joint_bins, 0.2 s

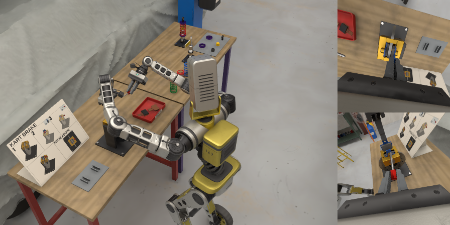R joints 79 7 -37 50 94 -90 125, 573 28 278, -6 83 -56, 100 7 0, 16. L joints 113 31 -95 64 -75 104 -133, 537 216 277, 0 0 -100, -21 98 0, 4. Torso joints 378. Base. Camera -709 1066 1597, 50 -54 -68, -74 -67 -2

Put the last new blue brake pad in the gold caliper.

128 128 128 128 128 128 128 1 127 129 128 129 127 127 128 0 128 128 128 128
